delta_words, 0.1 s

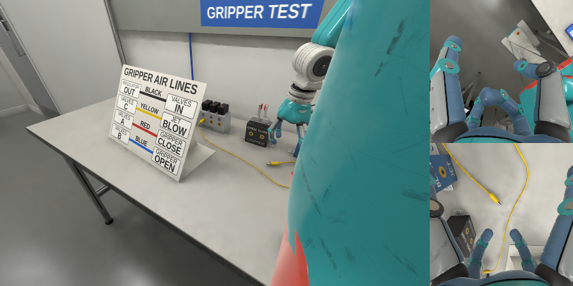R 202 289 422, -6 100 5, -98 -5 -19, 109, tips 0 -95 109, 95 0 109, 0 28 123, -28 0 123. L -310 -196 56, 0 100 0, 54 0 84, 50, tips 0 32 123, 73 0 123, 0 -32 123, 17 0 79. Base. Head -57 35. Camera 410, 0 58 81, 100 0 0

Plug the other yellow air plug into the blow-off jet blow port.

R left 7 down 4 away 2 ccw 8 tipright 1 open 1t500499499i500500501m500500500r500500500 L down 1 close 1t500500500m500500500r500500500 B500500500
